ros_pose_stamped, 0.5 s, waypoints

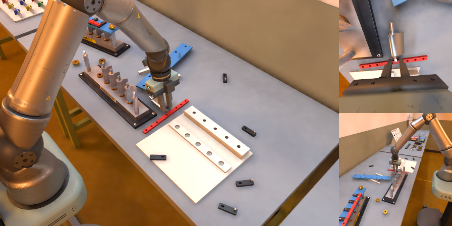R 516 11 34, 0 -17 -99, 100 0 0, 20. Camera 24 -569 782, 46 52 -72, 75 -66 -1
pose: {position: {x: 0.5163, y: 0.0113, z: 0.0341}, orientation: {x: 0.704, y: 0.705, z: -0.060, w: 0.062}}
gripper: {position: 0.0202}

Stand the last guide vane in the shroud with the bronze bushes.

pose: {position: {x: 0.5165, y: 0.0097, z: 0.0224}, orientation: {x: 0.701, y: 0.708, z: -0.059, w: 0.063}}
